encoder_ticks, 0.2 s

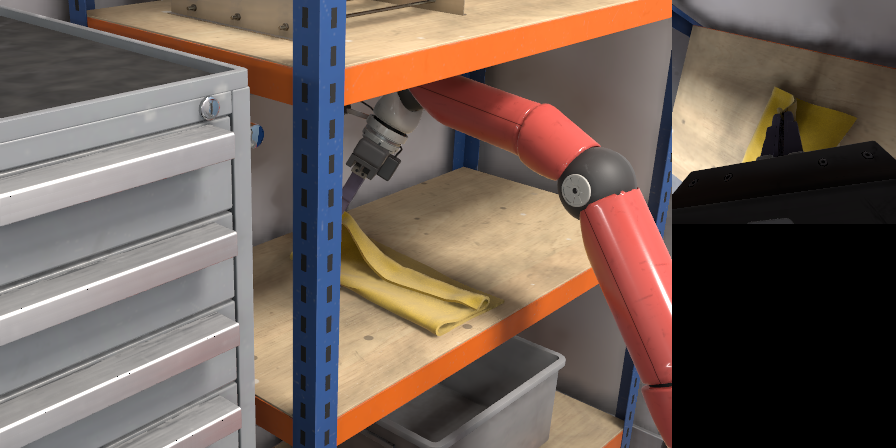R joints 13 31 10 55 21 79 -37, 690 9 617, 30 40 -87, 53 -83 -19, 4. Torso joints 6. Camera -268 1048 1173, 63 -68 -38, -73 -69 2
2197,2402,2158,2671,2282,2943,1630,4,6

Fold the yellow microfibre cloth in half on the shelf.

2214,2416,2151,2657,2295,2953,1658,1,6
